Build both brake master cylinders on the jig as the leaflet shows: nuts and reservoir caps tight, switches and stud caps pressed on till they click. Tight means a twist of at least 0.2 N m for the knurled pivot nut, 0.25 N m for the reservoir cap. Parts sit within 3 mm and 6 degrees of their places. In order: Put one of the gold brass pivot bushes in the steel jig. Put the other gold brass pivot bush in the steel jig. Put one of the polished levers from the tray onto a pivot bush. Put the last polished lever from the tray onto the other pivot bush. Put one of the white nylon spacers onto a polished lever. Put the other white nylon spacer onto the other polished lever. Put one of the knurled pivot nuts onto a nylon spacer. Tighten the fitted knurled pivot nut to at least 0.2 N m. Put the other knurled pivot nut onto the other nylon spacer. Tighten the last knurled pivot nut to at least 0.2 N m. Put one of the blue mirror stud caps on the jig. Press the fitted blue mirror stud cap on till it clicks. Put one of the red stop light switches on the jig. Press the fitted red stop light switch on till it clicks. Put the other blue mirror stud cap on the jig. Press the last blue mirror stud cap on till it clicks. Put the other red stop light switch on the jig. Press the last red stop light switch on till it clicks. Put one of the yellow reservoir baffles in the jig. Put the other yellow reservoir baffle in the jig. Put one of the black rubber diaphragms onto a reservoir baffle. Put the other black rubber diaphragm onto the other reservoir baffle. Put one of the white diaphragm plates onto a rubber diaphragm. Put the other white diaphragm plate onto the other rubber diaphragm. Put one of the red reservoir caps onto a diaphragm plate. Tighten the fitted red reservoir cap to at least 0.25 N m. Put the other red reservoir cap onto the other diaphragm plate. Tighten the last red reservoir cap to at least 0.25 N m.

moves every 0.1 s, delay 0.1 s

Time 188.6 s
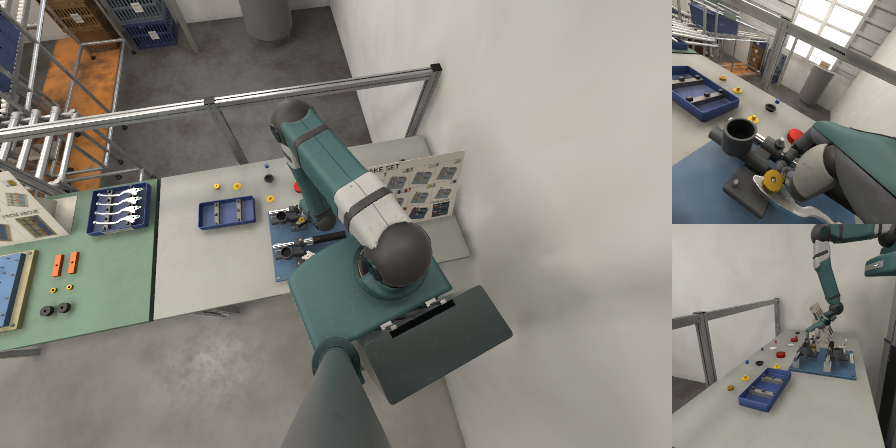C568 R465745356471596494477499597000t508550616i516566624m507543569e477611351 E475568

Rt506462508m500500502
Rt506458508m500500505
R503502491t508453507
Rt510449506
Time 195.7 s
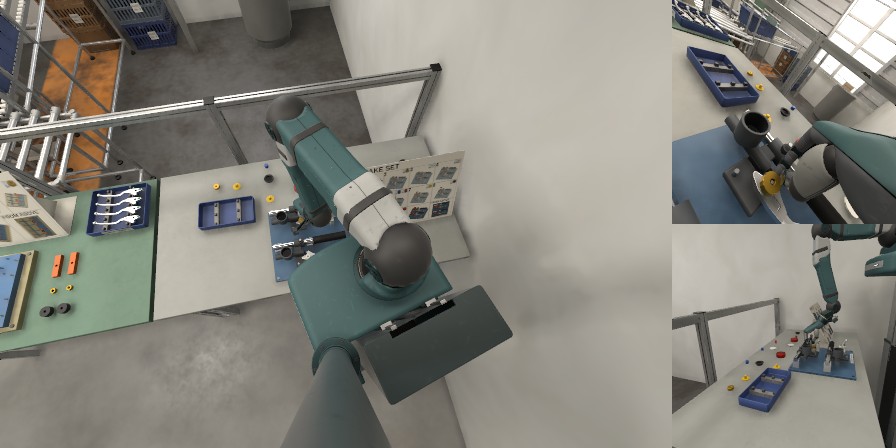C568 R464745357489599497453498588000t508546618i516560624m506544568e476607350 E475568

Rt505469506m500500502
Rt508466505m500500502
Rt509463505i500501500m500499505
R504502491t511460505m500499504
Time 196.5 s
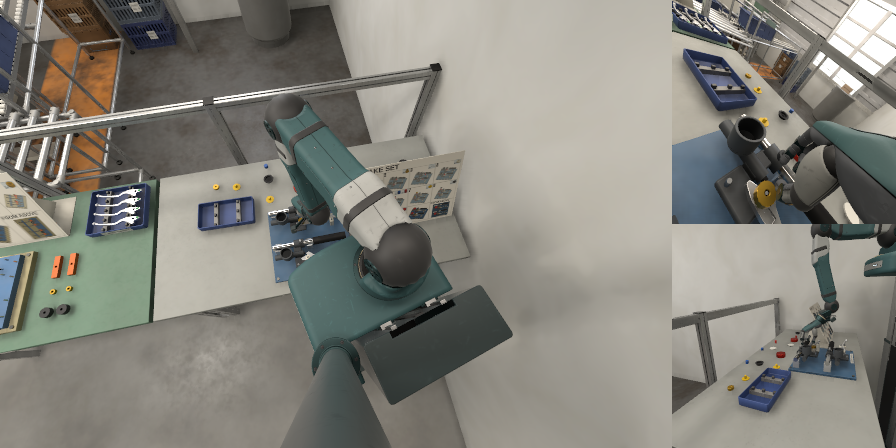C568 R463744358489599498452497588008t507535621i515573625m506543574e476606349 E475568

R510505480499495494500t524450499
R511505477500493493500
R510505478500493494500t522448499
R510505479500494495500t521447499
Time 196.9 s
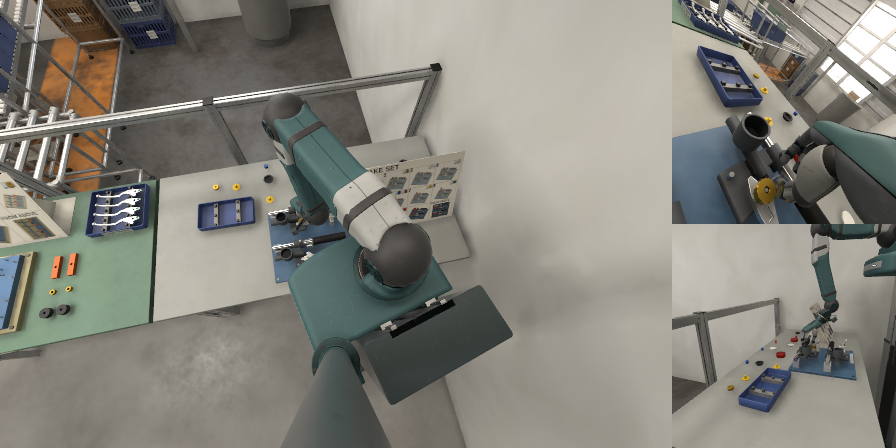C568 R463744356495600500444497583006t507538621i515574625m506543574e475605347 E475568

R511505480499496496500t520447499
R512505481499498496500t520447499
R512505481498499497500t519447500
Rt519448500
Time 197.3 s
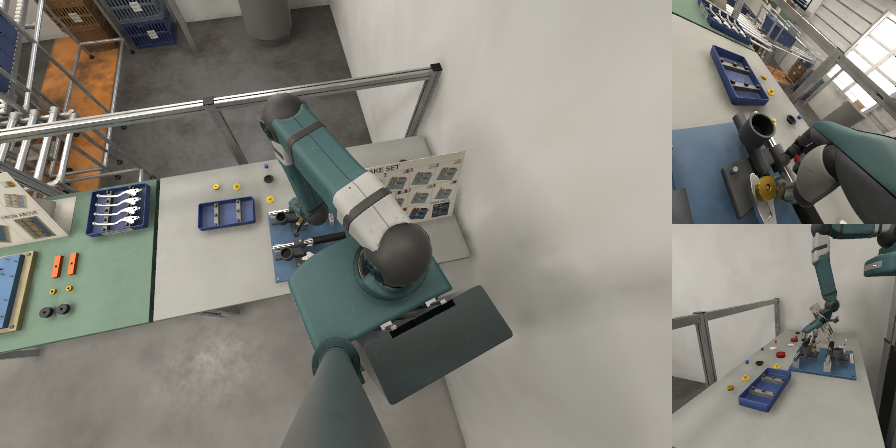C568 R463744356499600502439498579007t505537621i515574625m506543574e474605347 E475568

R511506483t519449500
Rt520450500
Rt502505499
Rt495525502
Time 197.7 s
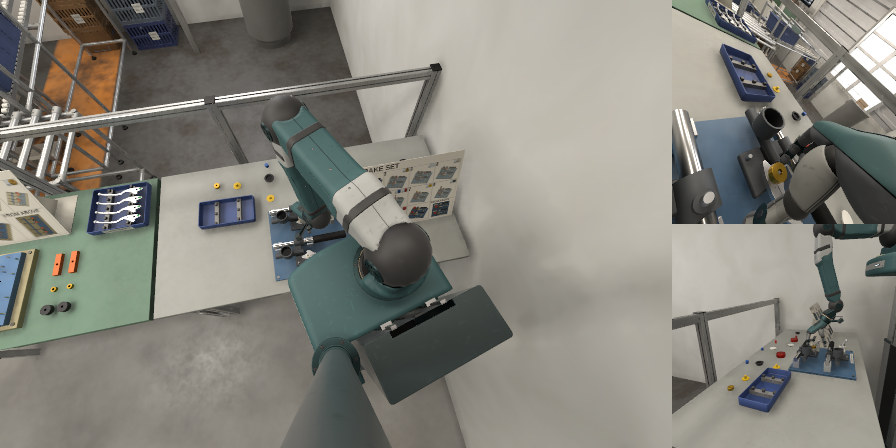C568 R466745354500600500440500580046t520498624i515574625m506543574e474606349 E475568

R501501502t495526501m500500501
Rt497516500
hold
Rt498503500
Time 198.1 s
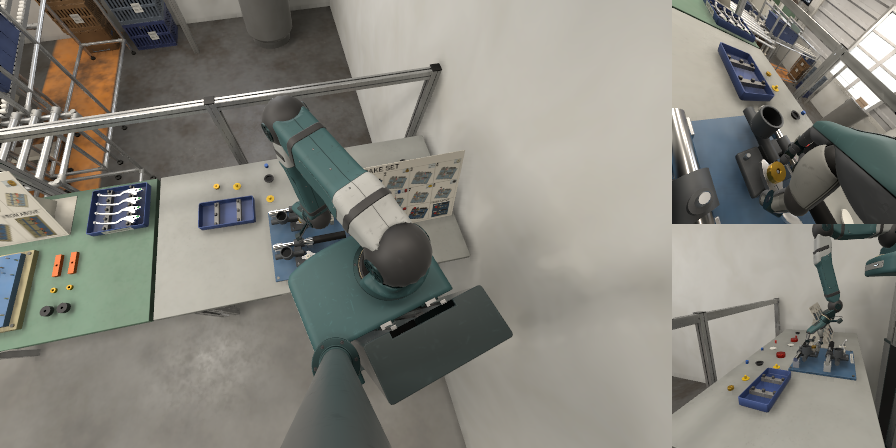C568 R466745354500600500440500580025t516518625i515574625m506543574e474607349 E475568

hold
hold
R499500500
hold
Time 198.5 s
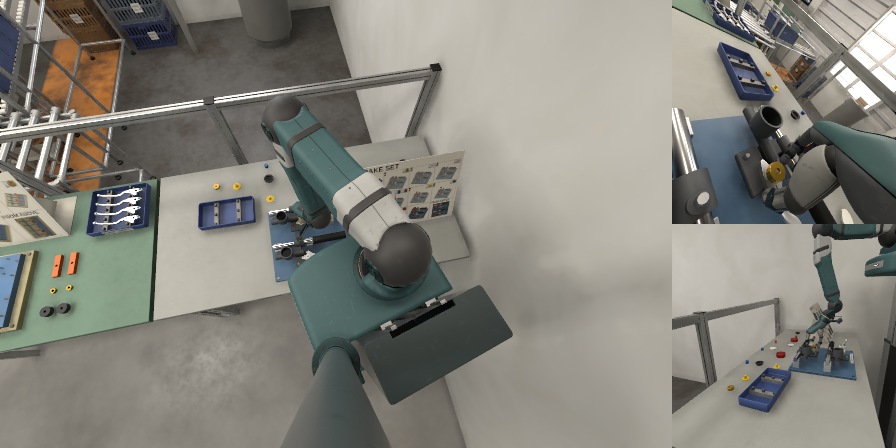C568 R466745354500600500440500580025t515519624i515574625m506543574e474607349 E475568

R500500501
hold
hold
R497500498500499500500
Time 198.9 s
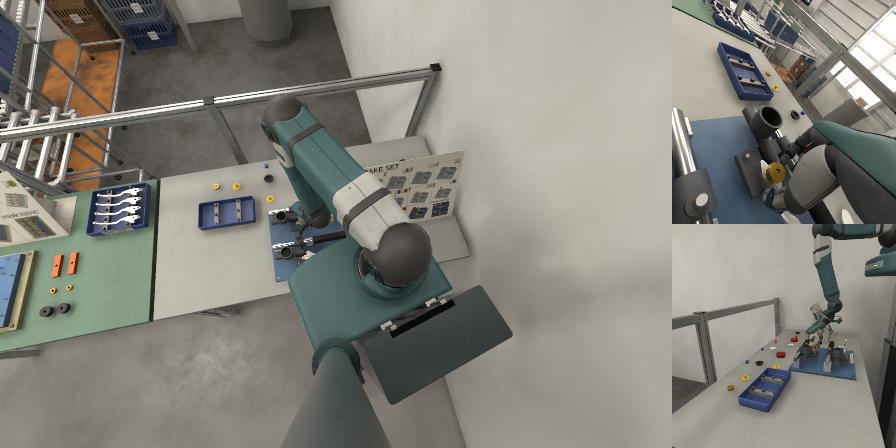C568 R466745354500600500440500580025t515519624i515574625m506543574e474607349 E475568

R495499496500498500500
R495499496500498500500
R497500496500498500500t500504500i500496500
R502500491t501508499i501492499m500500499
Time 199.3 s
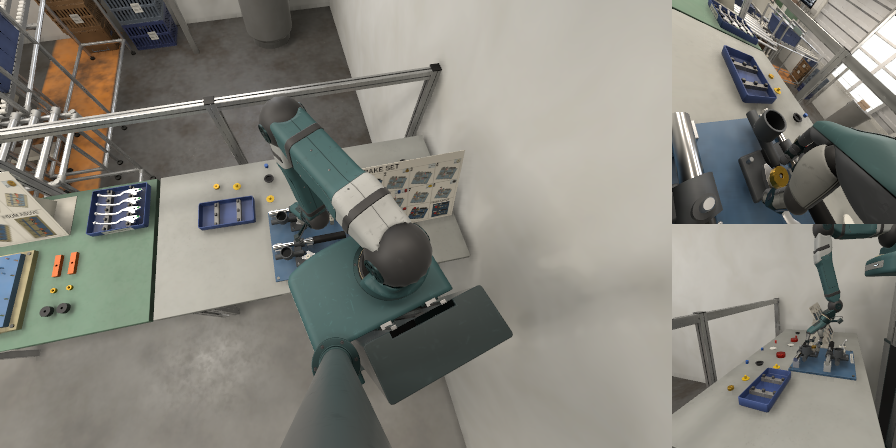C568 R464745352500600500437500578022t515521624i515572625m506543574e473606348 E475568

R507500488500499500500t500503500i500497500m500501500
R510500496500501500500t501510498i501491498m500500499
R513501505500504500500t501518496i502479495m500500497
R518501507500506500500t502519494i503474493
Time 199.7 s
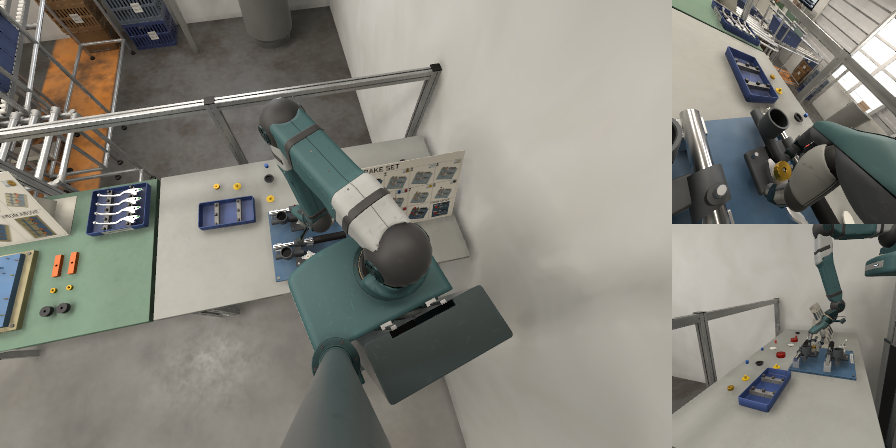C568 R468745352500600501440499580007t516536622i515572625m506543572e475607349 E475568

R519501505499506500500t501510497i502479495m500500497
R509500507t499483504i500499500m500500502
R493499512500500499500t498481505i499508502m500500502
R485499516i498513503m500500502
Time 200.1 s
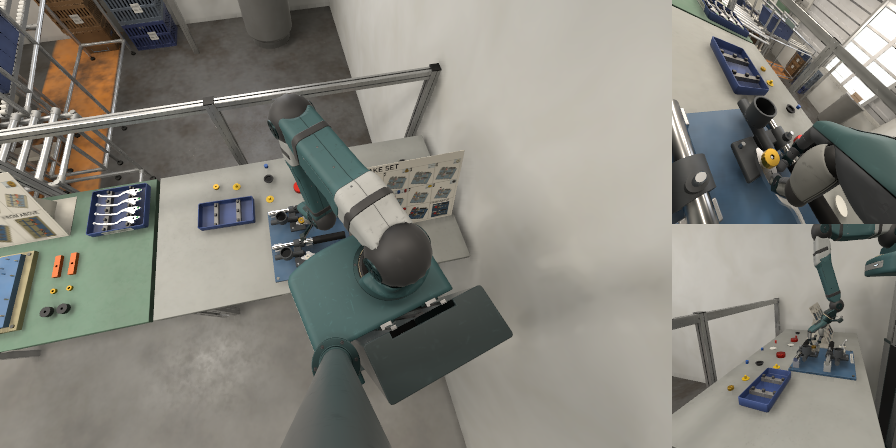C568 R469745356500600500443500582012t516528624i516566625m506543573e477607352 E475568

R485500513500498500500i499505501m500500502
R487500502500497500500t500499500i500501500
R487499491500495500500
R484499491500495500500
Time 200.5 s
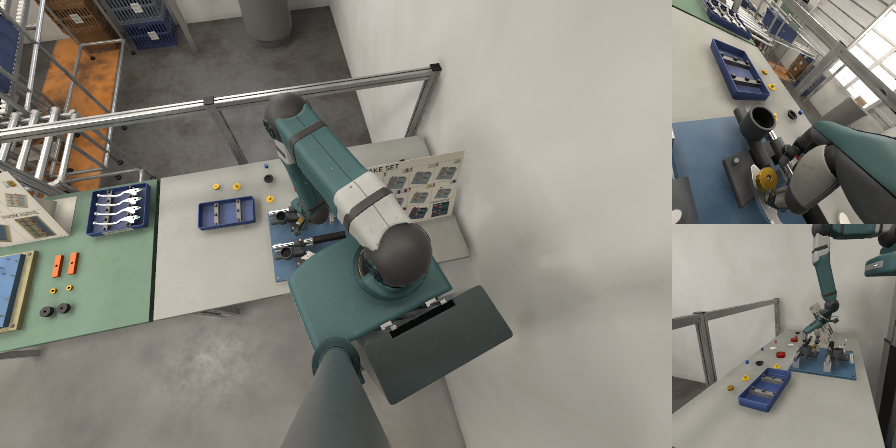C568 R464745356501600500439501579023t511519625i515571626m506543574e474606349 E475568

R482500494500496501500t506505500
R493500492500498501500t507509500
R507500487t506512499
R515500485t502510499
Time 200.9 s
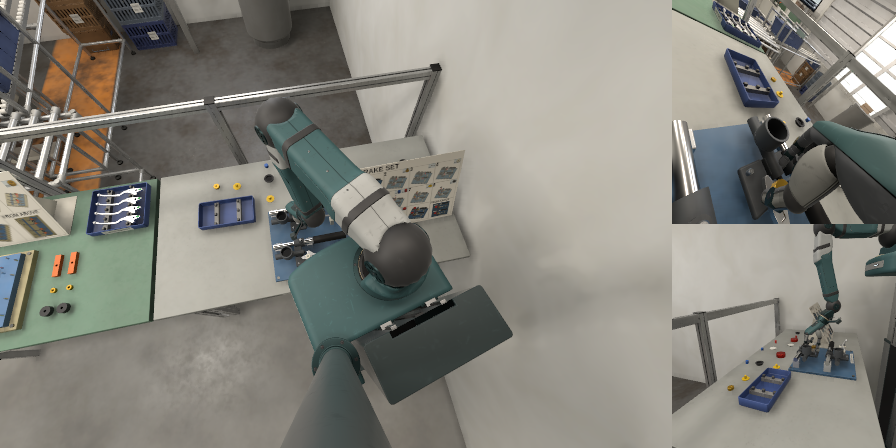C568 R462745352500600500436500577019t517523625i515571626m506543574e472606347 E475568

R516500488500501500500t499501500
R514501498500503500500t498498500
R514501507500505500500t498497500i500498500
R517501508500506500500i499494499
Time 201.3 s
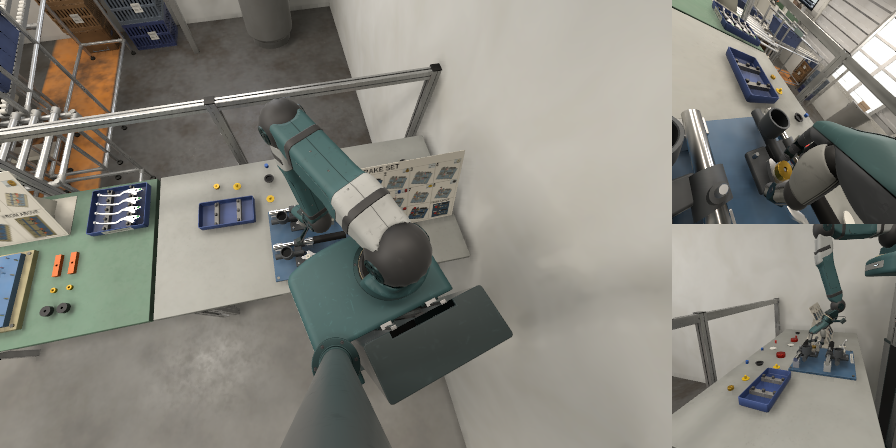C568 R469745352500600500440500580021t516524624i515576626m506543574e475607349 E475568

R518500507500505500500t499499500i500492499
R506500511i500492499
R492500516
R485500517i500501500
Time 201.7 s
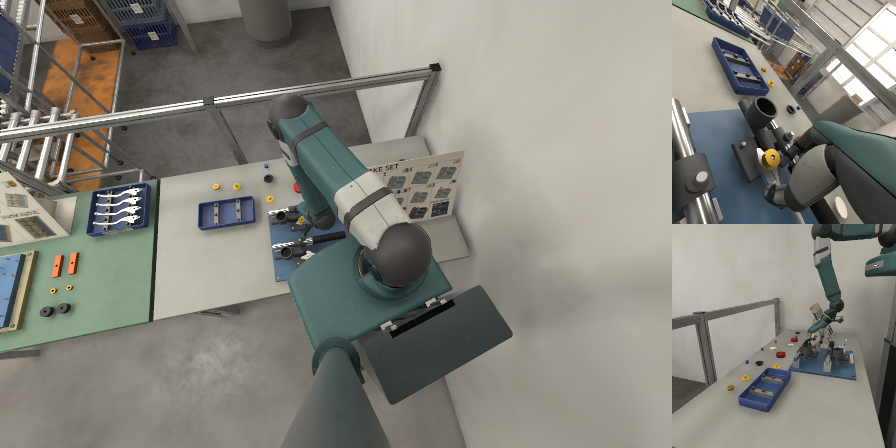C568 R469745357500600500442500582017t515524624i515568625m506543574e477607351 E475568

R485499512499499500500
R486499502500497500500
R486500493500495500500
R484500492500495500500t504503500
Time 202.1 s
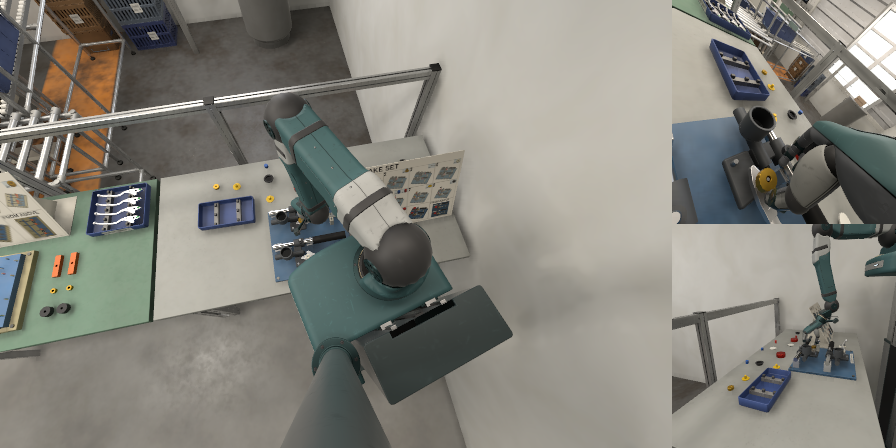C568 R463745356501600500438501579025t508517624i515570625m506543574e474606349 E475568

R483500494500496500500t507506500
R493500490500497501500t511510500
R506499485t509514499
R515500485500501500500t505512498
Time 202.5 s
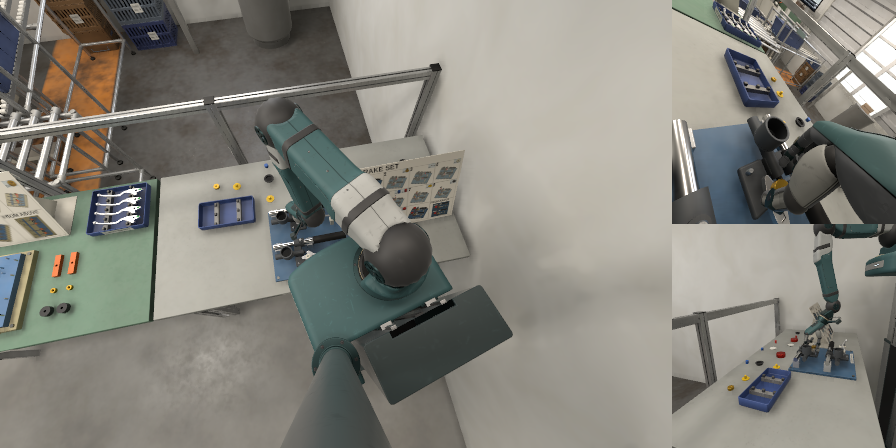C568 R463745351500600500436500577017t518525624i515570625m506543574e472606347 E475568

R517500489t500502499
R515500498500503500500t497498500
R515500506500505500500t497496501
R518501508500506500500i499494499
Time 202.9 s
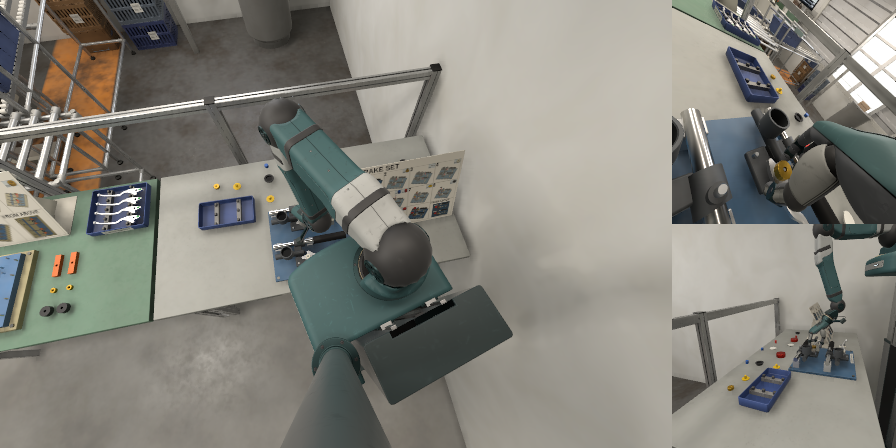C568 R469745352500600500440500580021t516524624i515576626m506543574e475607349 E475568

R518500507500505500500t499498500i500492499
R506499510500503500500i500492499
R491499516
R484500517500499500500i500501500
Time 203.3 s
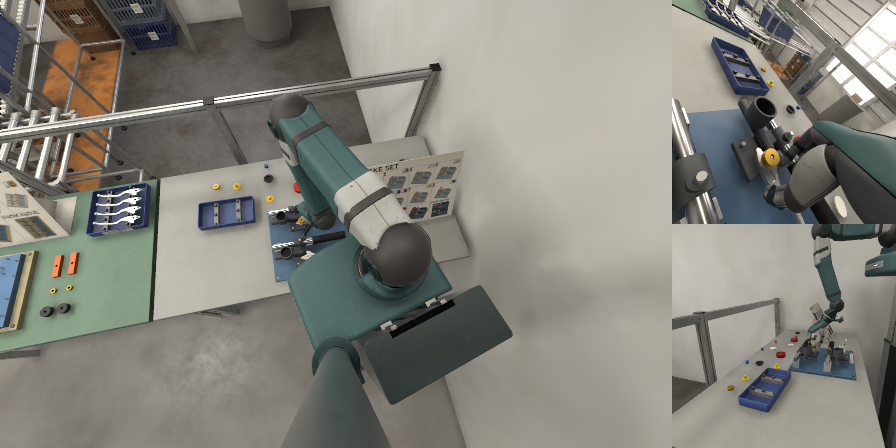C568 R469745357500600500443500582018t515523624i515569625m506543574e477607351 E475568

R485500512500498500500
R487499502500497500500
R487500492500496500500t500501500
R484500491500495500500t503503500
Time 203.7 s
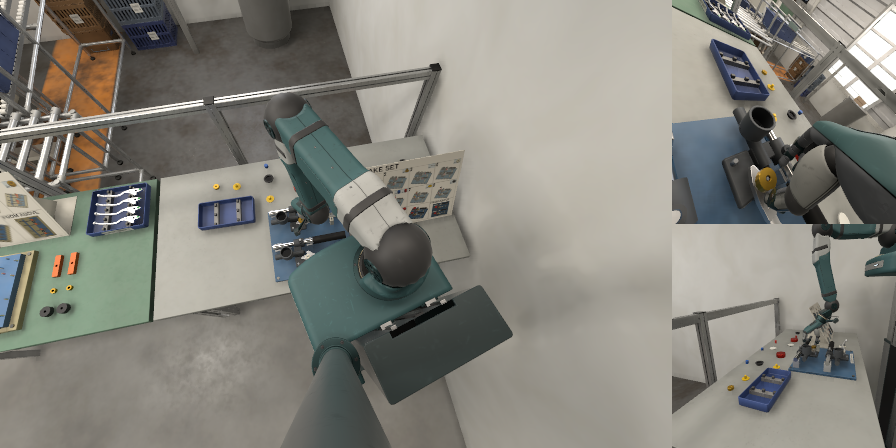C568 R463745356500600500439500579024t509518624i515570625m506543574e474606349 E475568

R484500494500495500500t506502500i500504500
R493500491t508505500
R505500488t507508499
R513500493500502500500
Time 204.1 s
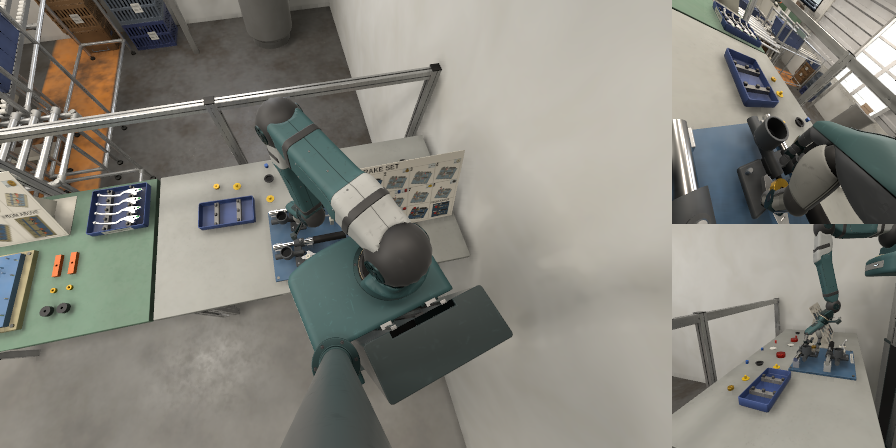C568 R463745352500600500436500577023t517521624i515574625m506543574e472606347 E475568

R513500501500503500500t499501500
R508500505500503500500t498499500
R505500505500502500500
Rt499499500
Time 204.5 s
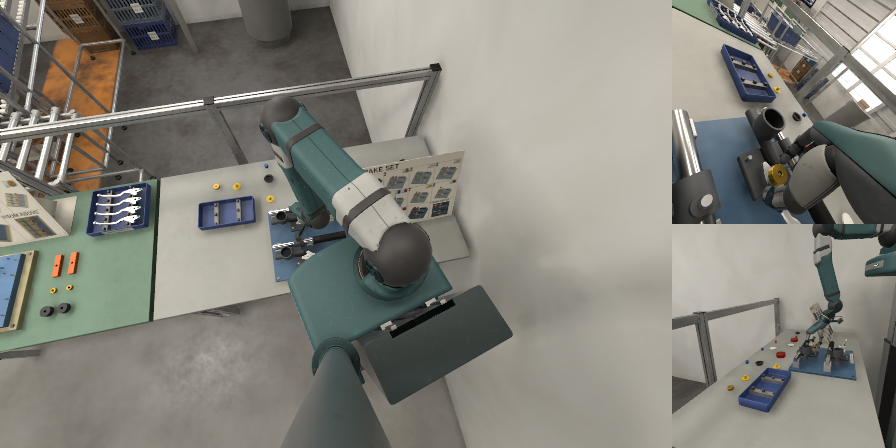C568 R466745354500600500439500579023t516520624i515574625m506543574e474606349 E475568

R501500501
hold
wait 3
R499500499502495498500
R497501498504490495500
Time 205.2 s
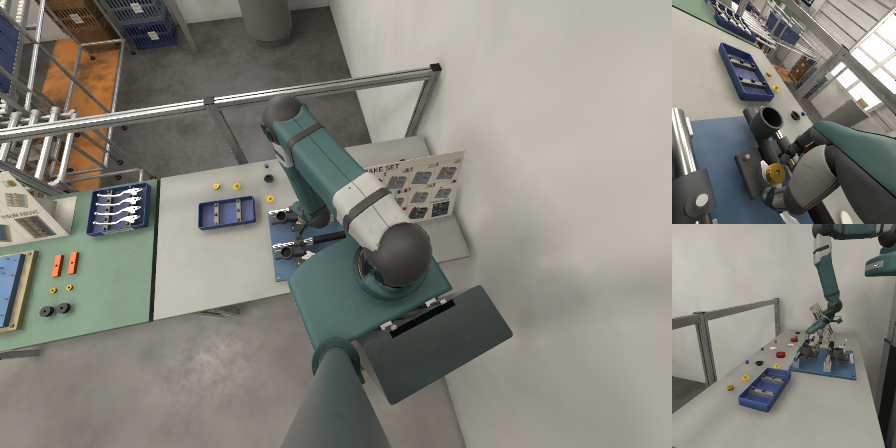C568 R466745354501600501437500578024t516520624i515574625m506543574e474606349 E475568

R497501498506487494500
R498501498506487494500
R499500498506488495500
R499500498506489495500
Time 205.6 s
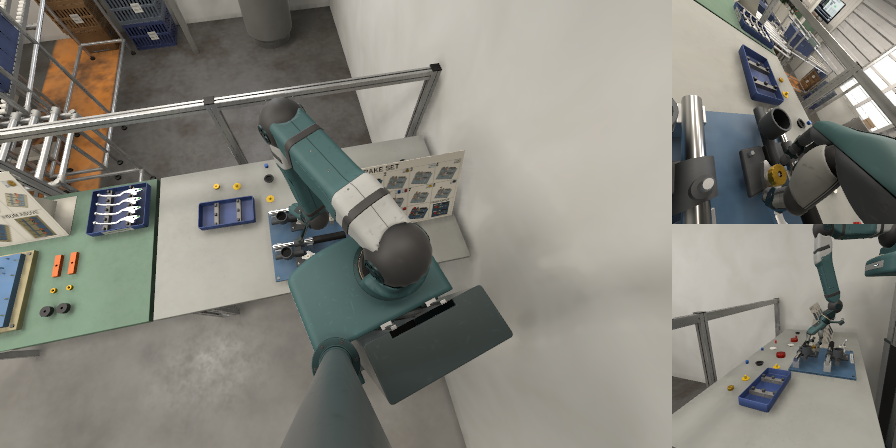C568 R465745354508599509425500566024t516520624i515574625m506543574e472607347 E475568

R500500498506489495500
R500500498506489495500
R500499499504493497500
hold
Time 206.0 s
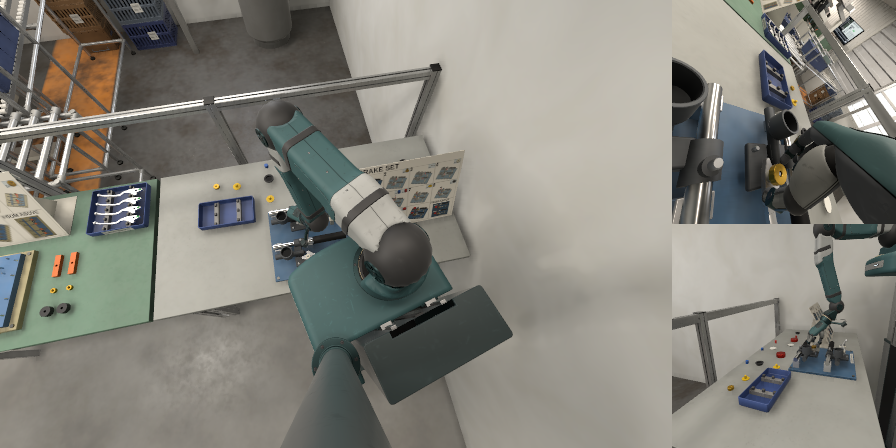C568 R465745353513597520416500554024t516520624i515574625m506543574e471607347 E475568

R500500500
Rt500504500i500496500
hold
Ri500496500
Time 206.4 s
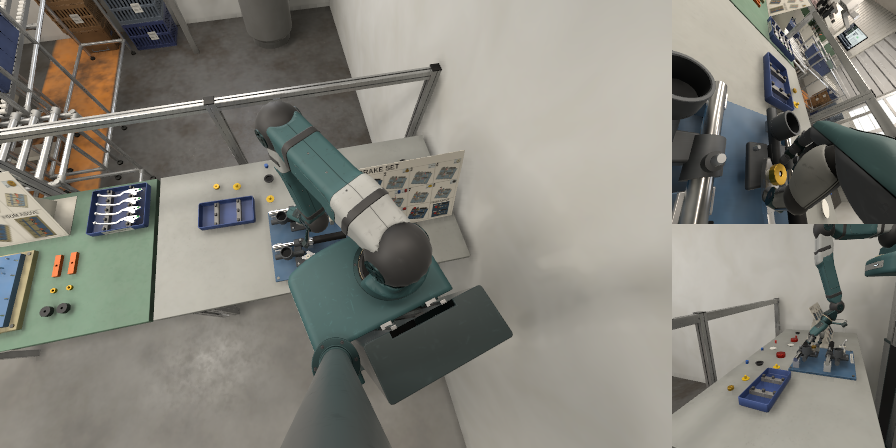C568 R465745353513597520415500553019t516524624i515571625m506543574e471608347 E475568

Rt500503500i500496500
Ri500496500
Rt500503500i500496500
Rt500503500i500496500
Rt499503500i500496500
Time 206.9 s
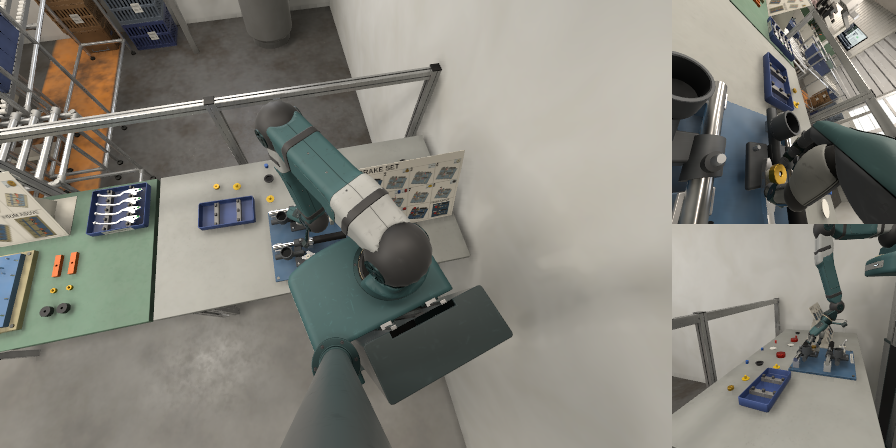C568 R465745353513597520415500553012t515528624i516566625m506543574e471608347 E475568

Rt499503500i500501500
Rt500505499i501494498
Rt502520494i503479493m500500497
Rt504533486i506466485
R500500500500501501500t504537483i506464482m500500497
R500499500497505502500t504537482i507464481m500500497
R500499501494510504500m500500497
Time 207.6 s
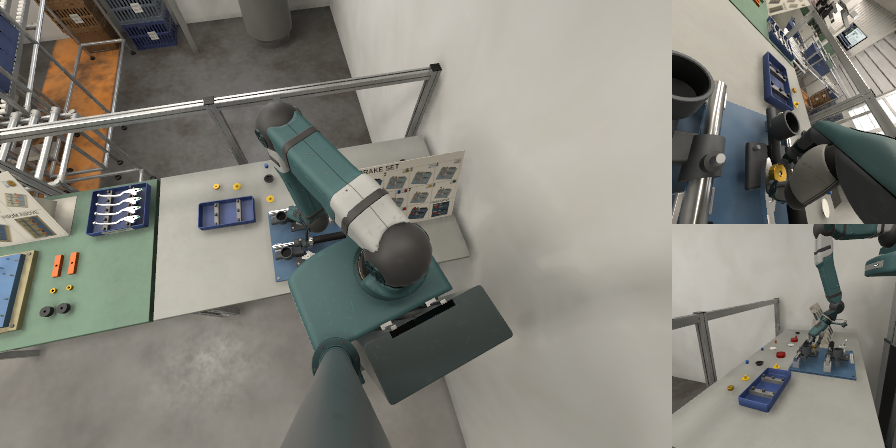C568 R465745353512597520416500555009t515530624i516563625m507543571e471607347 E475568

R500500501493512505500m500500497
R501499501493513506500t507536483m500500497
R501499501493514506500
R501500501493514506500t510536483m500500497
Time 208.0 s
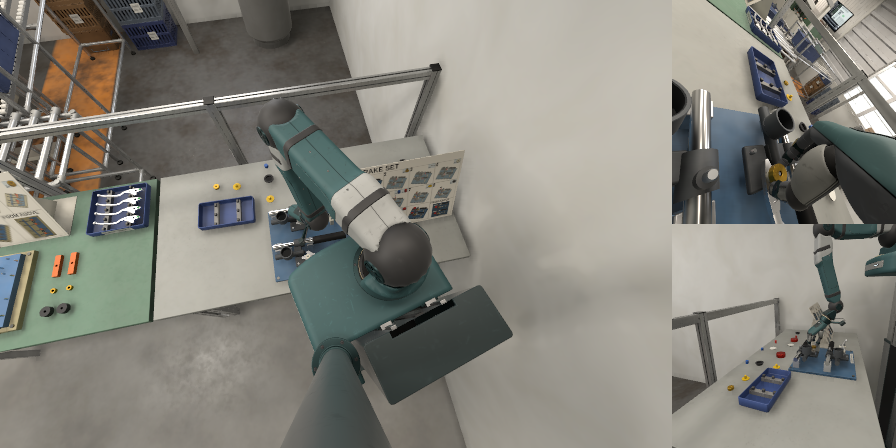C568 R465745353506600506429500570008t510530623i516563625m507543567e473607348 E475568

R502500501494514507500
R502499501494514507500t513537483i506465482m500500497
R502500502494514507500
R503500502495514507500
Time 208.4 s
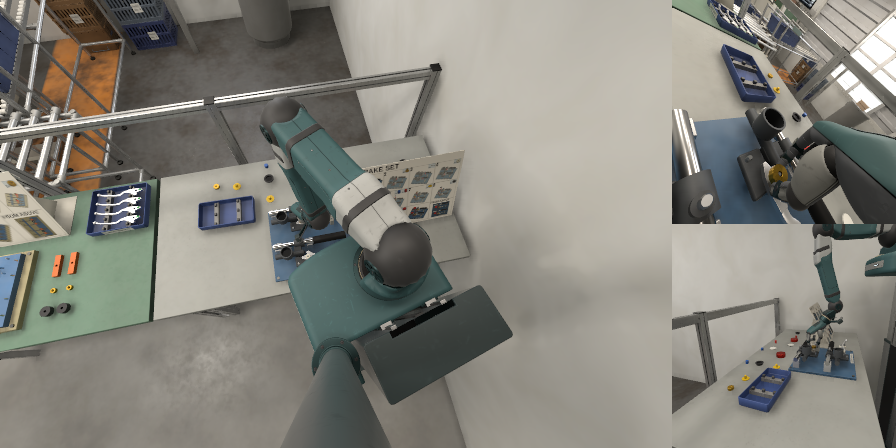C568 R465745353498600498442500582008t510530623i517563625m507543564e474607349 E475568

R503500501496513508500t514537482m500501499
R503500501496513508500
R504500501496513508500
R504500501496512508500
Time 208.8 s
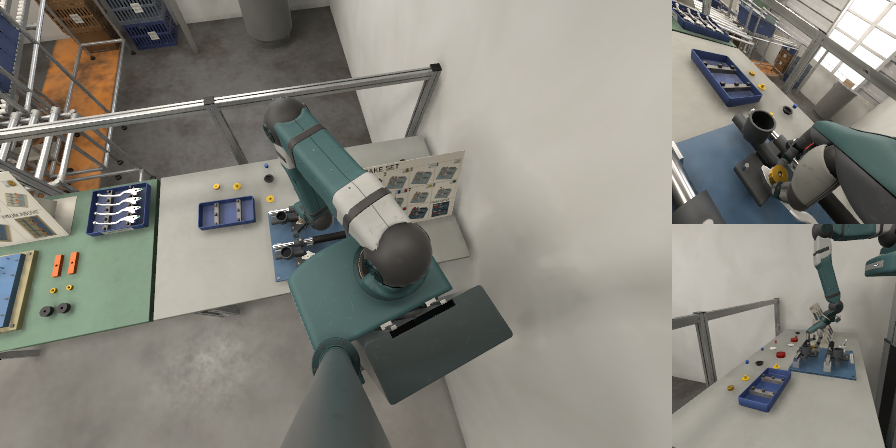C568 R465745353485599493458500591008t508531623i517562625m507544563e475609350 E475568

R504500501498508505500t518537482m500501500
R503500501
hold
Rt520537482
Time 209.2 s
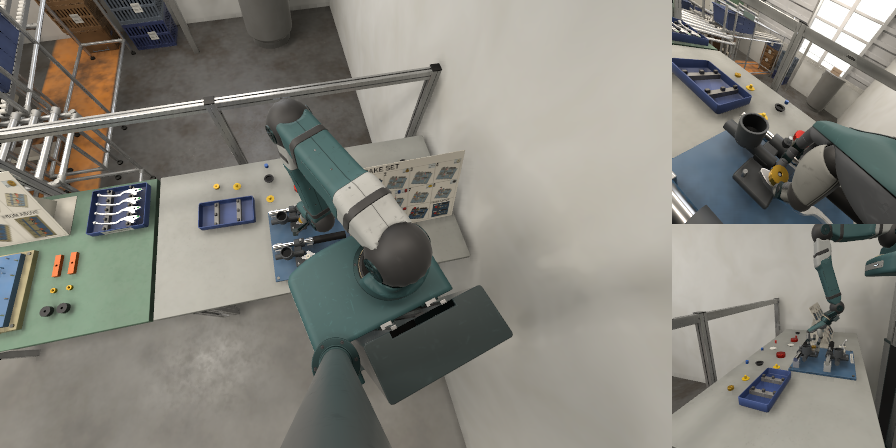C568 R465745353479597493466500594008t507531623i517563625m507545563e476610350 E475568

hold
hold
Rt517536482i507466483
R498500499
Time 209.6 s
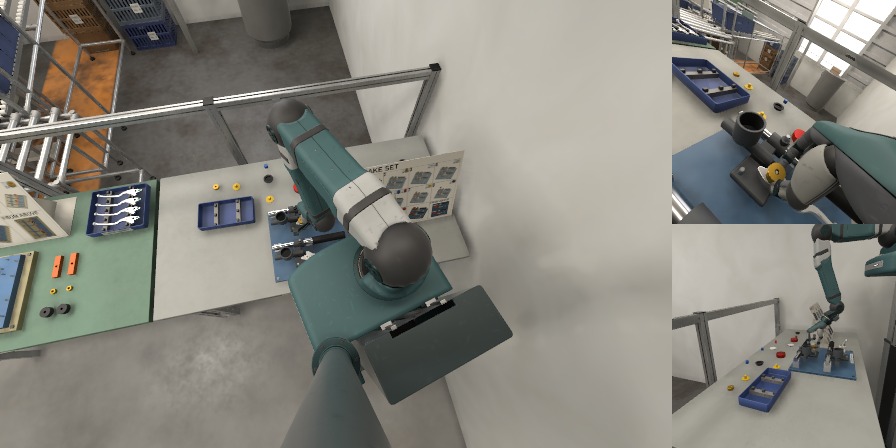C568 R466745353479597493467500594007t511532623i515563625m507545563e476610350 E475568

hold
hold
R499500499499505503500
R500500500498508506500t518536481
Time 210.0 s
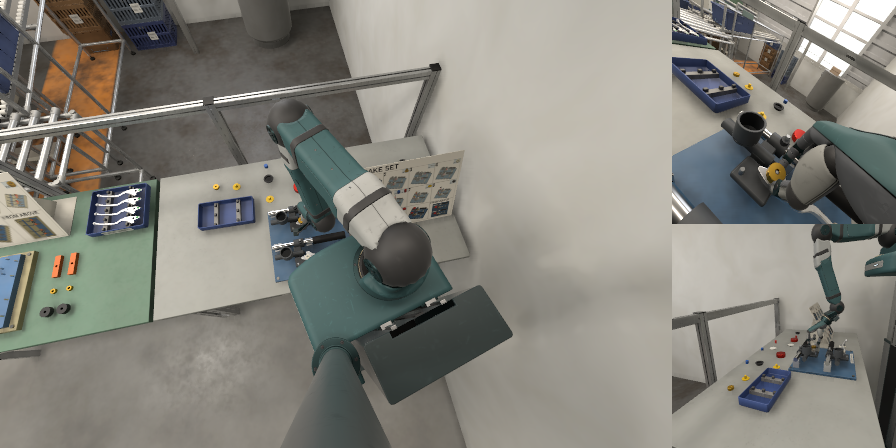C568 R466745353478597493467500595007t511532623i515563625m507545563e476610350 E475568

R499500500498506505500
R499500500499503502500
hold
hold
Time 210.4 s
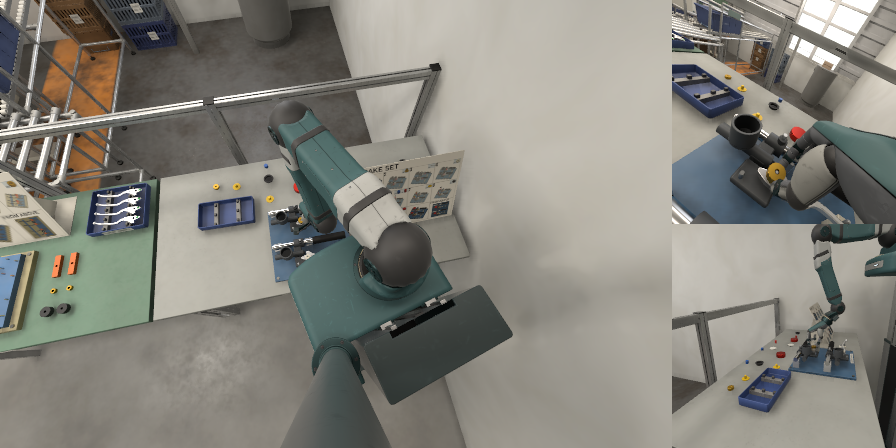C568 R466745353473596492475500597007t511532623i515563625m507545563e476611351 E475568

R499500499500500500500
hold
Rt519535482
hold
Rt514531485i506470486
Rt508513496i502487496
Rt500499500i500501500
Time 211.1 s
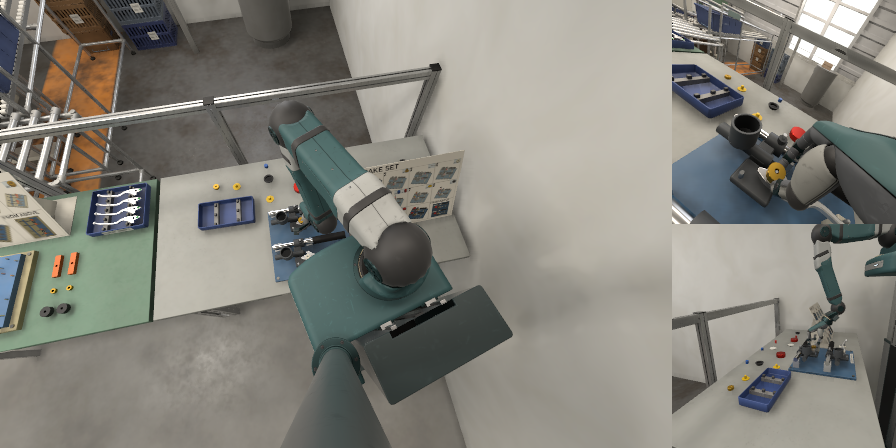C568 R466745353473596493474500597007t511533623i515564625m507545563e476611351 E475568

Rt501497500i500503500
Rt501495500i500504500
Rt503488501i500509500m500499504
Rt504487501i500509500m500498507
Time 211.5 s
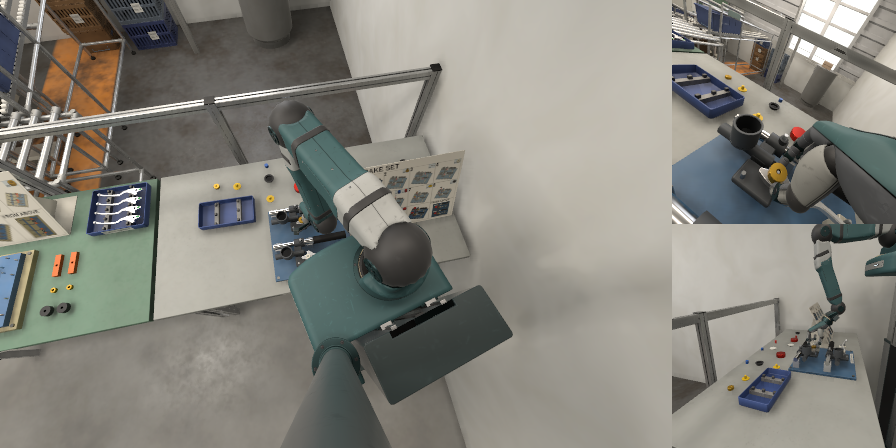C568 R466745353473596493475500597016t511526623i515570625m507545564e477611351 E475568

Rt503492501i500504500m500498507
R500499501t502498501m500500506
R500491501m500500505
R498481500501499500500
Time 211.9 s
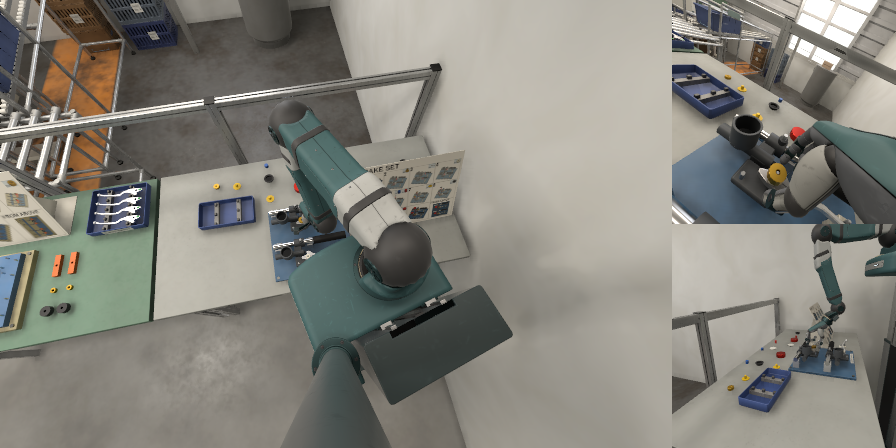C568 R466743353473596493475500597025t514519624i515574625m507543573e477610351 E475568

R490469497502494498500
R480461495502488495500
R473459493502485494500
R470461493503484494500
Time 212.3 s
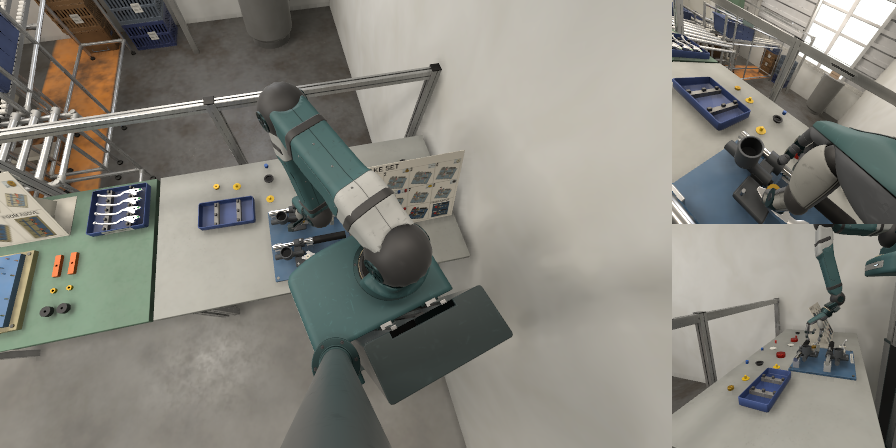C568 R460729352479597492461499592025t514519624i515574625m507543574e473593346 E475568

R469466494503484494500
R467470495504484495500
R464474496505483495500
R462477497505483495500
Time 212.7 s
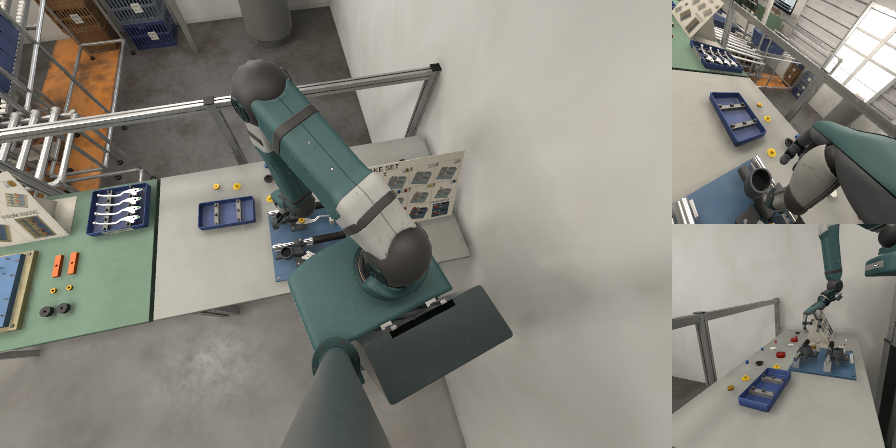C568 R444715350490599495437498578025t515519624i515574625m507543574e470577335 E475568

R463480496504484495500
R465481495503485494500
R471483495503487495500
R477486495503489496500
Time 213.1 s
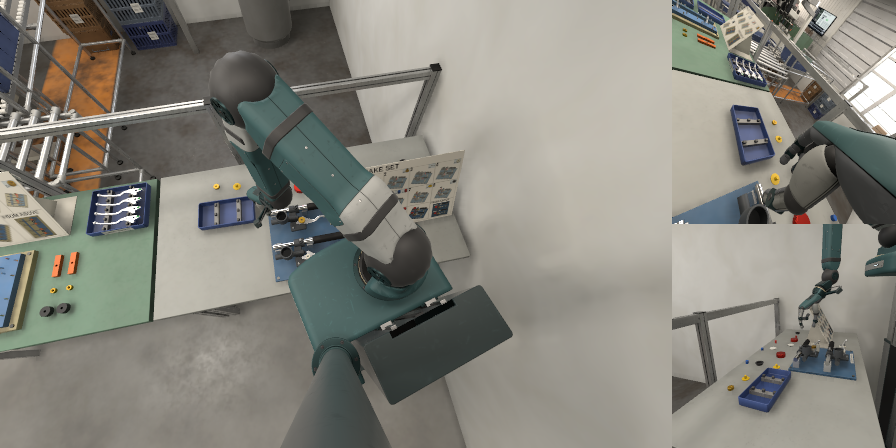C568 R431707349498600499422499563025t515519625i515574625m507543574e468569327 E475568

R486492496502493498500
hold
R499499500
hold
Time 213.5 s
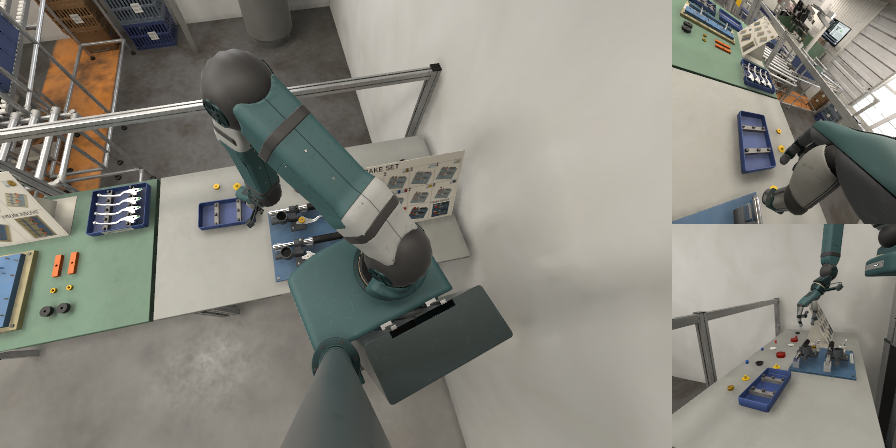C568 R429706348500600500420500560025t515519625i515574625m507543574e468567325 E475568

hold
hold
R500500499
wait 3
B507500497
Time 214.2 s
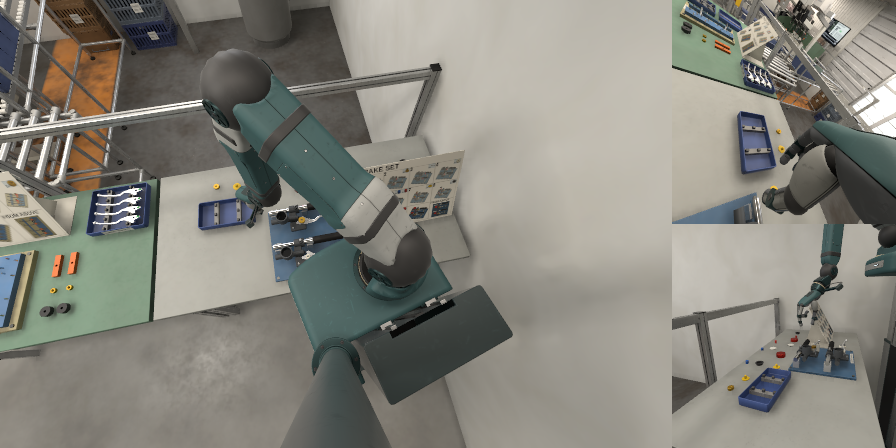C568 R429706348500600500420500560025t515519625i515574625m507543574e467567325 E475568

B522500490
B538499483
B547499478
R499502504 B548499479
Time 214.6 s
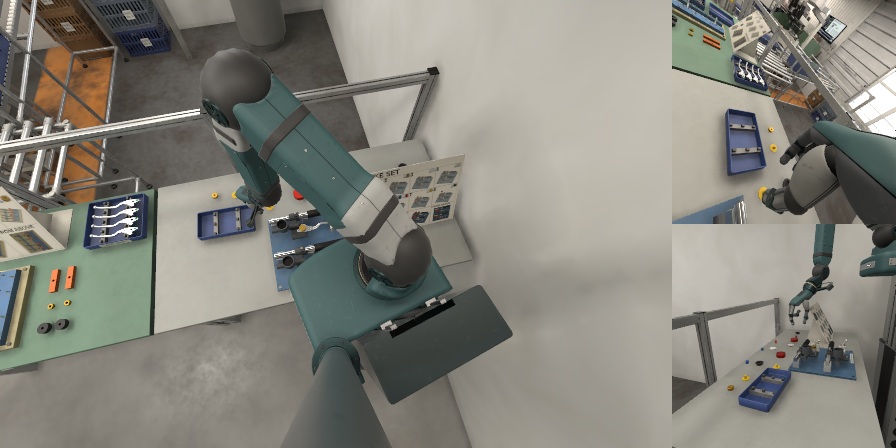C568 R429706348500600500420500560025t515519625i515574625m507543574e468567324 E475568

B541499482
B526500488
hold
hold
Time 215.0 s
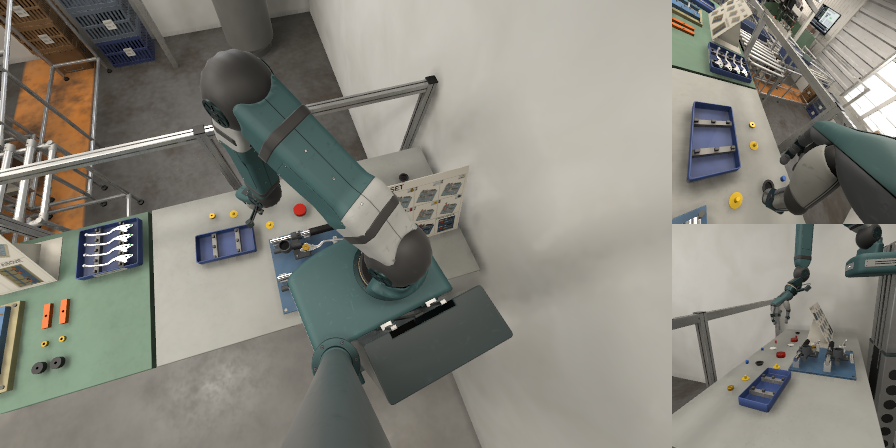C568 R429706348500600500420500560025t515519625i515574625m507543574e468567324 E475568

hold
hold
hold
hold
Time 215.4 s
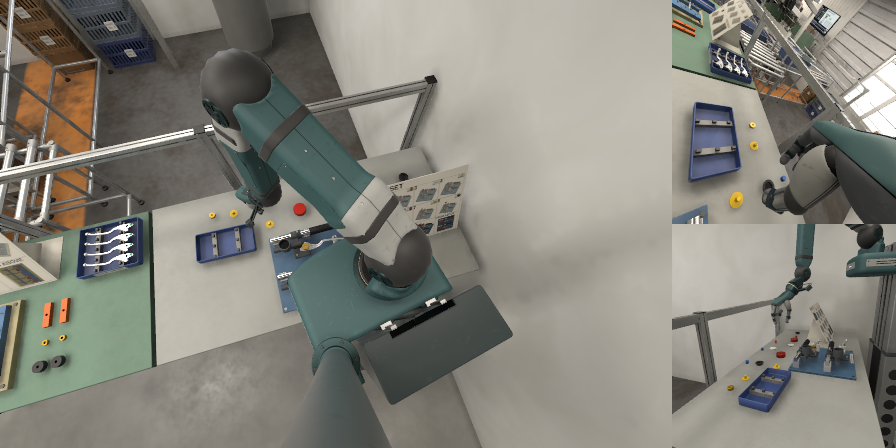C568 R429706348500600500420500560025t515519625i515574625m507543574e468567324 E475568

hold
hold
R500503500
R500509501e500509500
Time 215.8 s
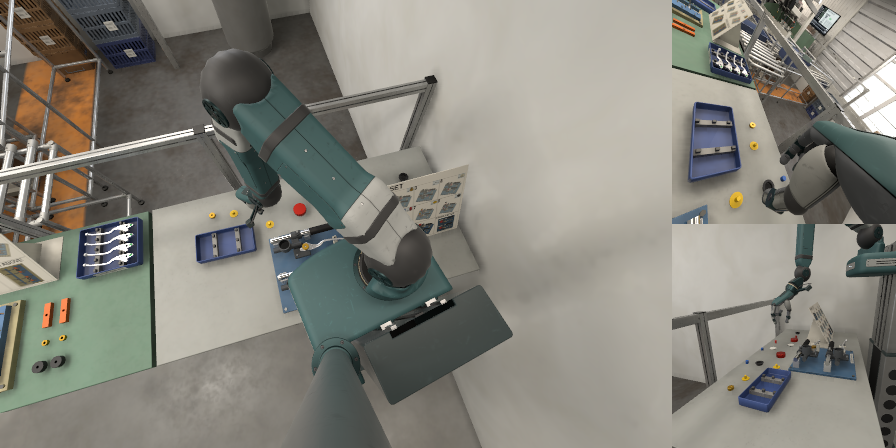C568 R429706348500600500420500560025t515519625i515574625m507543574e467567325 E475568

R500515500e501516500
R501521500e500521500
R500526500e498526502
R500526500e498526502
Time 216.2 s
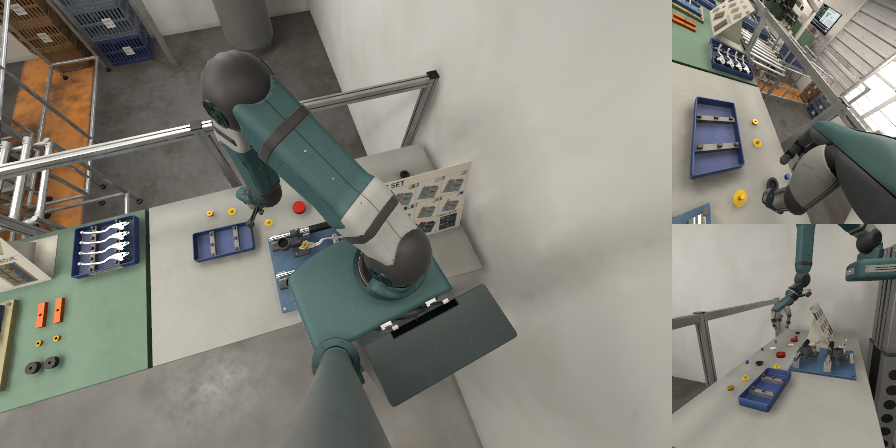C568 R429707348500600500420500560025t515519625i515574625m507543574e467568325 E475568

R500522500e500521500
R500520500e500521500
R501519500e500520500
R501520500e500520500
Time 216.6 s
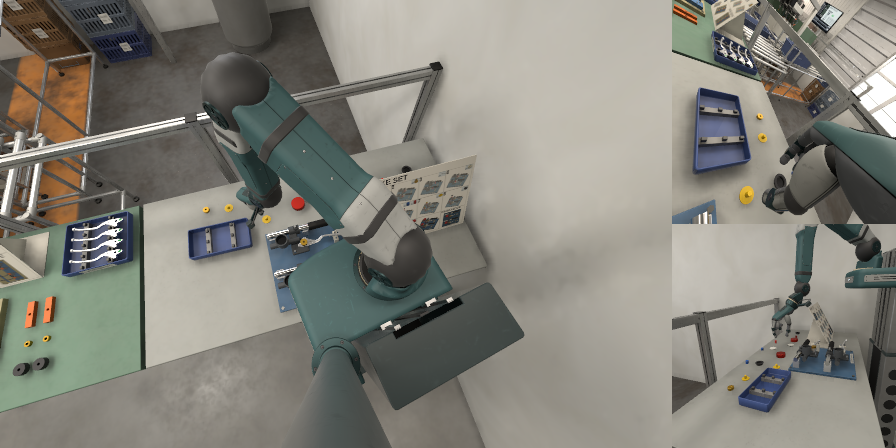C568 R429708348500600500420500560025t515519625i515574625m507543574e467567325 E475568

R500520500e500520500
R500519500e500520500
R500519500e500519500
R500520500e500520500
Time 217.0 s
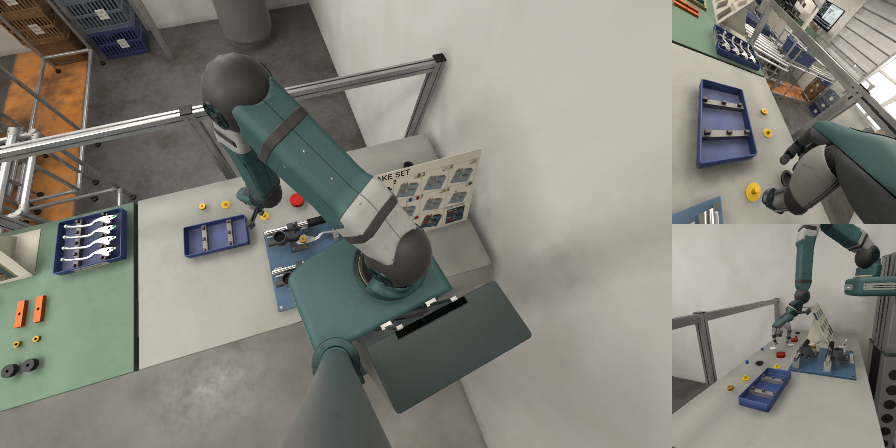C568 R429708348500600500420500560025t515519625i515574625m507543574e467567325 E475568

R500520500e500520500
R500517500e502517499
R500511500e503512498
hold
